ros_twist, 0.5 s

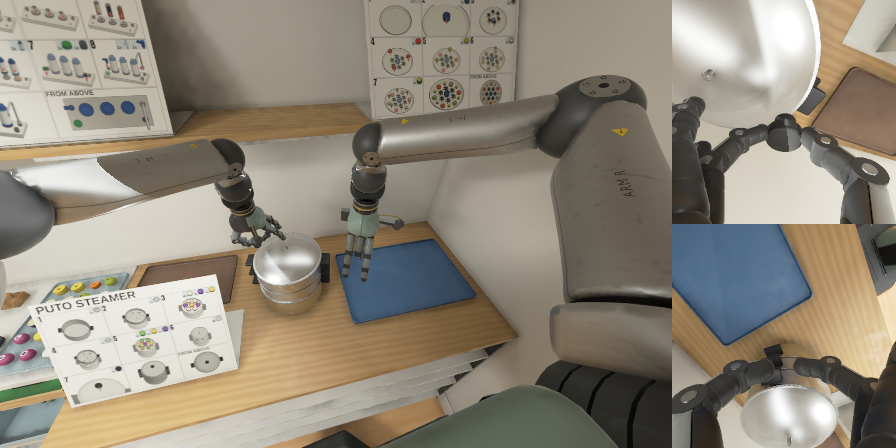R 523 -219 292, 0 0 -100, -86 52 0, 15, tips 0 -17 129, 23 101 131, 0 16 131, -23 100 131. L 673 65 268, 23 0 -97, -17 98 -4, 26, tips 0 24 144, 23 -78 145, 0 -21 145, -23 -79 145. Base. Head -17 41. Camera 137 -26 763, 72 -22 -66, -30 -96 0

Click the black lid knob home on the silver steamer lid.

right_twist: {linear: {x: 0.001, y: 0.000, z: 0.000}, angular: {x: 0.00, y: 0.00, z: 0.00}}
right_gripper: {position: 0.015}
right_thumb: {thumb_x: 0.000, thumb_y: 0.000, thumb_z: 0.000}
right_index: {index_x: 0.000, index_y: 0.000, index_z: 0.000}
right_middle: {middle_x: 0.000, middle_y: 0.000, middle_z: 0.000}
right_ring: {ring_x: 0.000, ring_y: 0.000, ring_z: 0.000}
left_twist: {linear: {x: -0.031, y: -0.096, z: 0.019}, angular: {x: 0.01, y: 0.00, z: -0.03}}
left_gripper: {position: 0.012}
left_thumb: {thumb_x: 0.000, thumb_y: 0.001, thumb_z: 0.003}
left_index: {index_x: 0.000, index_y: 0.000, index_z: 0.000}
left_middle: {middle_x: 0.000, middle_y: -0.002, middle_z: 0.002}
left_ring: {ring_x: 0.000, ring_y: 0.002, ring_z: 0.000}
cmd_vel: {linear: {x: 0.000, y: 0.000}, angular: {z: 0.000}}
head: {pan: 0.00, tilt: 0.00}
